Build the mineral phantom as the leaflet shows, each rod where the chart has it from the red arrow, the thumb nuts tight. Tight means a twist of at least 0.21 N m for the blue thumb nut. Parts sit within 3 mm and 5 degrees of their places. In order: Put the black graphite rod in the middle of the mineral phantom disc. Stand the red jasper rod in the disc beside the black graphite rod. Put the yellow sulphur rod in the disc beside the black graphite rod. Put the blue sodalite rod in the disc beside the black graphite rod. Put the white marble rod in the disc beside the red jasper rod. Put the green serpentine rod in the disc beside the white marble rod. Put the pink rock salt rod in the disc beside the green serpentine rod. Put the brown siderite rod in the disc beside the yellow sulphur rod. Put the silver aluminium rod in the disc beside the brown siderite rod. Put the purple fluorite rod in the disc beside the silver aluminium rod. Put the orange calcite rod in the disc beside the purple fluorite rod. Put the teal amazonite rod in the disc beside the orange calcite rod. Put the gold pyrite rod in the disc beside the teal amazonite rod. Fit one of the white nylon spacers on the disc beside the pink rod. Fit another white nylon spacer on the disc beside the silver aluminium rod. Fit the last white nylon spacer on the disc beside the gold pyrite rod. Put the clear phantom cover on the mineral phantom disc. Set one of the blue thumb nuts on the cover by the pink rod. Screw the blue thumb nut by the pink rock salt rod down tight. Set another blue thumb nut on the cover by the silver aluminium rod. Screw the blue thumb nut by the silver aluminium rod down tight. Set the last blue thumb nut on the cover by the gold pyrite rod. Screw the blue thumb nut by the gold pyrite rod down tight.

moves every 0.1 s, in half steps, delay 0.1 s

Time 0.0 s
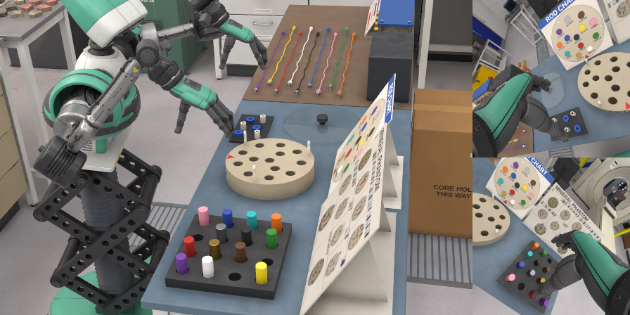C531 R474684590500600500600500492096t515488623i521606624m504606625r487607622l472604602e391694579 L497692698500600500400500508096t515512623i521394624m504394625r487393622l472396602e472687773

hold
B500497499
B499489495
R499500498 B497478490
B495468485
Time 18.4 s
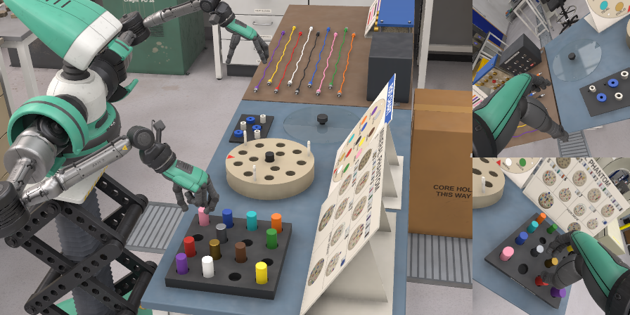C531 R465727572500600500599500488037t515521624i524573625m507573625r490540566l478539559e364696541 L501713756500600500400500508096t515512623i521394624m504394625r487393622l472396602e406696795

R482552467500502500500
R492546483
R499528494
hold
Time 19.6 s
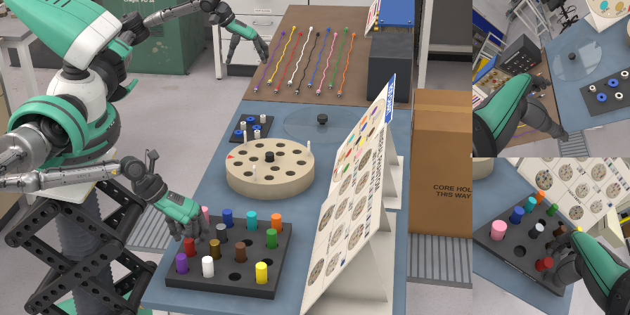C531 R461742565500600500599500485032t515524624i523571625m506571625r490540566l478539559e355685544 L501713756500600500400500508096t515512623i521394624m504394625r487393622l472396602e406696795

R500510498t500504500i500495500m500495500
Rt500504500i500495500m500495500
hold
Rt500501500m500499500
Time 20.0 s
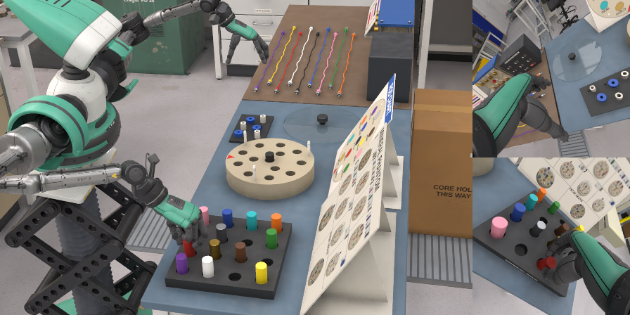C531 R461744564500600500599500484021t515528624i524563625m507565626r490540566l478539559e355685544 L501713756500600500400500508096t515512623i521394624m504394625r487393622l472396602e406696795

Rt500510498i499496499m500495498r500500499l501500499
R500490500t501519494i499492497m499491496r500500497l501500497
R500476500t502521493i498491497m499490496
R502448500t502519494i499491497m499489496r500500497
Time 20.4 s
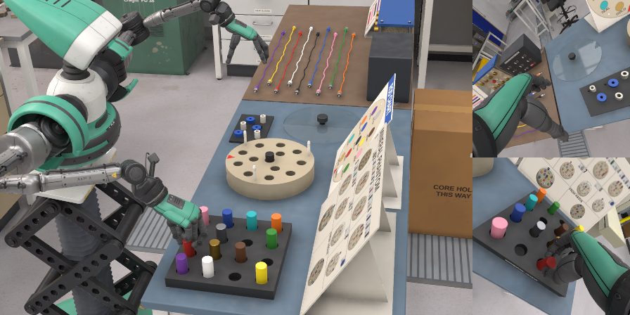C531 R461743564500600500599500484017t515530624i524562625m506564625r490540564l479539558e355685544 L501713756500600500400500508096t515512623i521394624m504394625r487393622l472396602e406696795

R500420498t501511497i499494498m500492497r500500497l501500497
R501398506t501512497
R507394519t501513496i499493498m500491497r500500497
R516414541500494500500t501514496r500500497l500500498
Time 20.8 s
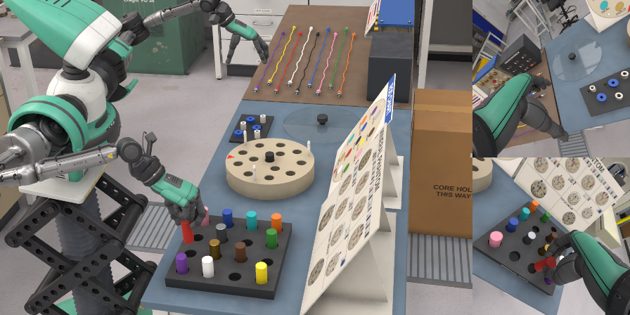C531 R461727565500600500599500484017t515530624i524561625m506564626r491540561l480539555e354685544 L501713756500600500400500508096t515512623i521394624m504394625r487393622l472396602e406696795

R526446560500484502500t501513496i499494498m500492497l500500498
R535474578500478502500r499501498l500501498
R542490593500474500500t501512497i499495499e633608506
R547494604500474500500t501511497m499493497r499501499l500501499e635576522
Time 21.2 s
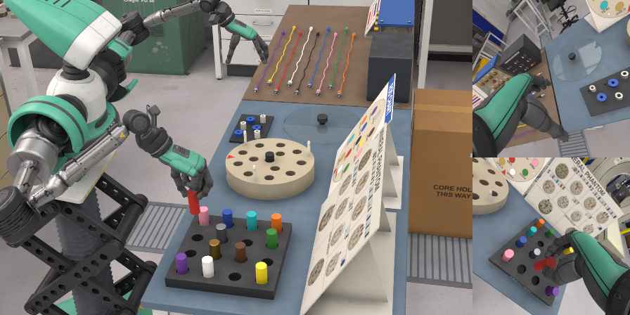C531 R466717577500600500600500495017t515530624i524561625m507564626r490540558l479540552e371703541 L501713756500600500400500508096t515512623i521394624m504394625r487393622l472396602e406696795

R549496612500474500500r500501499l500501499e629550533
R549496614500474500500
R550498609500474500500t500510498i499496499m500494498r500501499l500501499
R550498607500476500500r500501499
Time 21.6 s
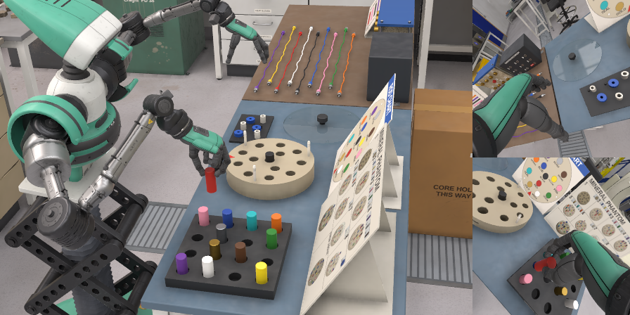C531 R476716599500600500599500513017t516530624i524561625m506563626r490541557l479541551e397715547 L501713756500600500400500508096t515512623i521394624m504394625r487393622l472396602e406695795

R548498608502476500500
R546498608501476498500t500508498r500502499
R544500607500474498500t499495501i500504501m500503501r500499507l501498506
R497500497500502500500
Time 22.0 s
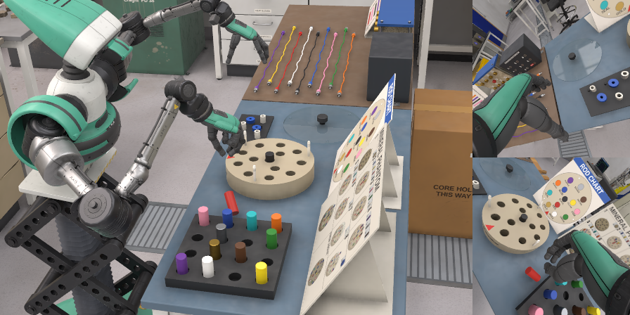C531 R486716621499600500596501530004t516538623i523557625m506558624r490543556l478541551e417717558 L501713756500600500400500508096t515512623i521394624m504394625r487393622l472396602e406695795

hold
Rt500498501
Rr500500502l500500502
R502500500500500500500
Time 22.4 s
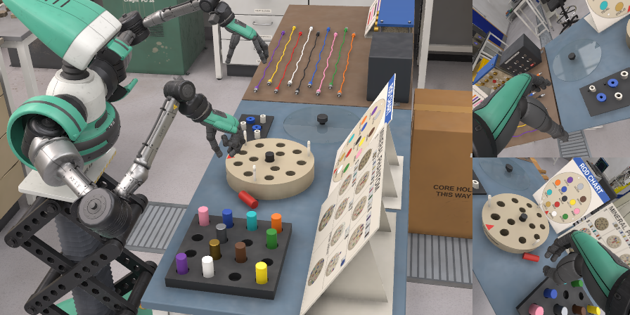C531 R484716618499600500596501527014t515532624i523562626m506562625r490541563l479539557e417717558 L500713756500600500400500508096t515512623i521394624m504394625r487393622l472396602e406695795

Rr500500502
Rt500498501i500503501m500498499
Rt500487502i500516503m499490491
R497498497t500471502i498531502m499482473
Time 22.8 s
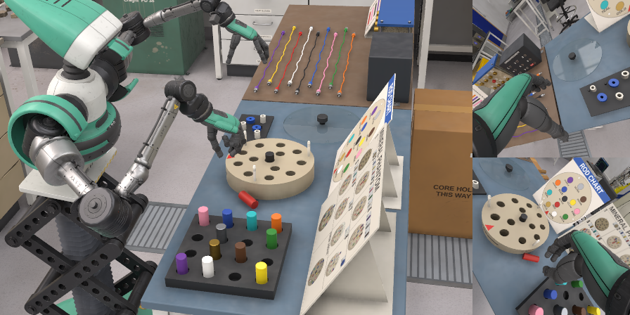C531 R484716618499600500596501527016t515531625i523563626m506561624r490541565l479539559e417717558 L501713757500600500400500508096t515512623i521394624m504394625r487393622l472396602e406695795

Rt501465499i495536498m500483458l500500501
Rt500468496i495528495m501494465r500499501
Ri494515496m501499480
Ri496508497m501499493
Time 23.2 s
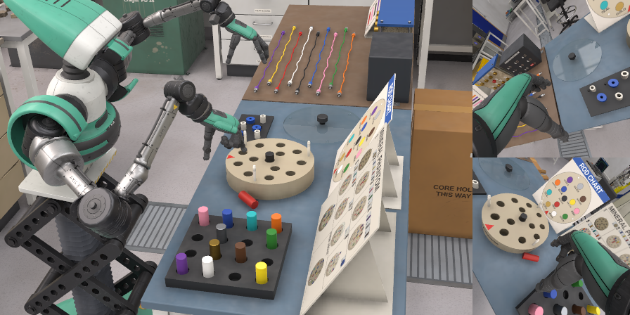C531 R484716618499600500596501527062t515494625i519600626m506543581r490540566l479539559e417717558 L501713756500600500400500508096t515512623i521394624m504394625r487393622l472396602e406695795

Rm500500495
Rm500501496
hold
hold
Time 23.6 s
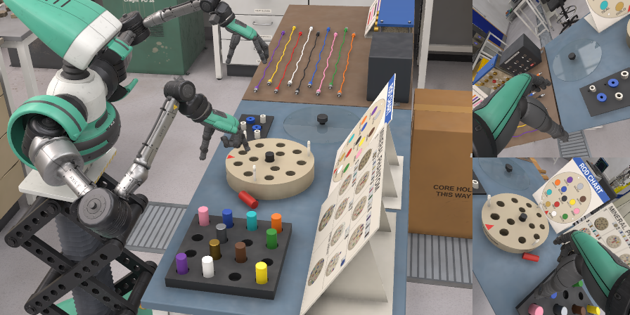C531 R484716618499600500596501527072t515488623i515606624m506544575r490540566l479539559e417717558 L501713756500600500400500508096t515512623i521394624m504394625r487393622l472396602e406695795

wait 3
R508506498501496498500t501504502i500495502
R518516496501490496500t501508502i500491502
R532528495504482491500t500513501i499486501
R542538494506474488500t500512500i500487500
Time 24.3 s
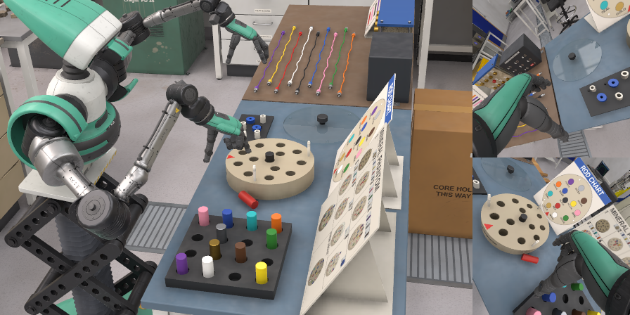C531 R486718617501600500595499531064t515492624i515599626m506544575r490540566l479539559e416718558 L501713756500600500400500508096t515512623i521394624m504394625r487393622l472396602e406695795

R548546493507468486500t500509500i500489500
R546554493507468486500i500488500
R540568495506476488500t500503498i500487500
R532580497502486491500t500508499i500488500
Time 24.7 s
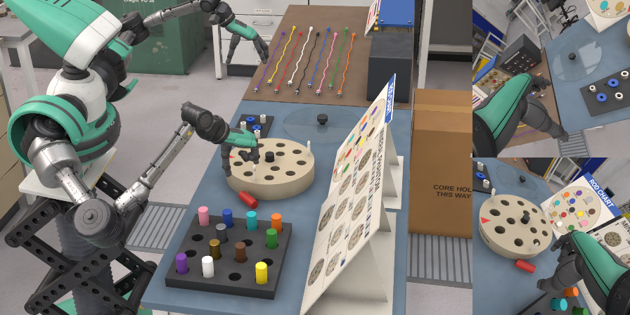C531 R496727616509599506586489550044t515504625i515583625m506544575r490540566l479539559e413724558 L501713756500600500400500508096t515512623i521394624m504394625r487393622l472396602e406695795

R518582498501494496500t500511500i500495500
R506576499t500512500i500496500
R500556498t499500500i500498500
R498536500t500505499i501490498m500500499r500500499l500500499
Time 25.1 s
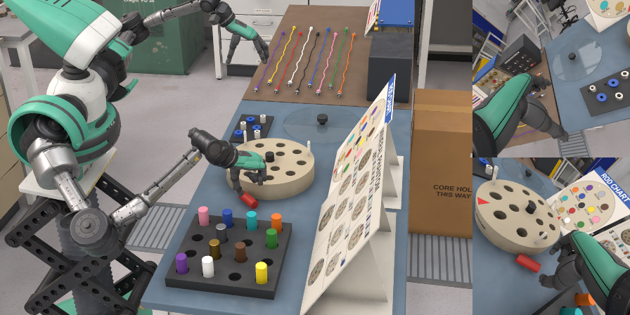C531 R499743616511599507583487553028t515516624i515574625m506544575r490540566l479539559e408730558 L501713756500600500400500508096t515512623i521394624m504394625r487393622l472396602e406695795

R500516500t500501500i500499500m500500499r500501500l500499500
Rt500505500m501500500
R500500500t500501501i499503501m500500501l500500501
Rt501509499i501492499m500500499r500500499l500501499
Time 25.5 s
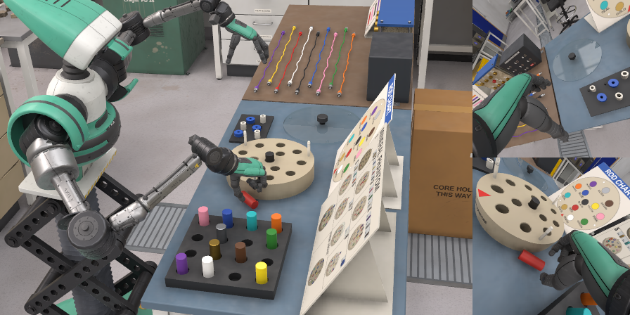C531 R499747616511599507584487553025t515518624i515572625m507544574r490541566l478539559e407732558 L501713756500600500400500508096t515512623i521394624m504394625r487393622l472396602e406695795

Rt500502500i500501500m499500500r500499500l501500500
hold
R500500500t499499500i499504500m500500501
R500508502
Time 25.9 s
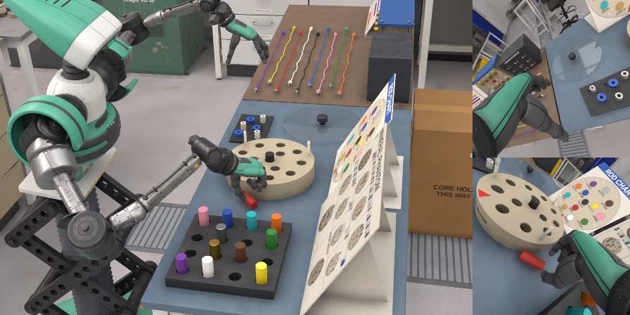C531 R499747616511599507584487553022t515521624i516572625m506544574r490540566l479539559e407732558 L501713756500600500400500508096t515512623i521394624m504394625r487393622l472396602e406695795

R503518503t500501500
R503526505t500504500i500496500m500500499
R503528505t500501500i500499500m499500500
R501526504t500504500i500497500m500500499
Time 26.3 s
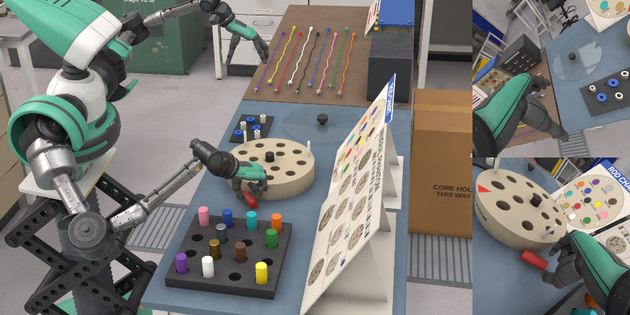C531 R500750617511599507584487553019t515523624i515570625m506543574r490540566l479539560e406733559 L501713756500600500400500508096t515512623i521394624m504394625r487393622l472396602e406695795

R501520504t500499500i500501500m500500501
R503516503
R502514501
R500510502
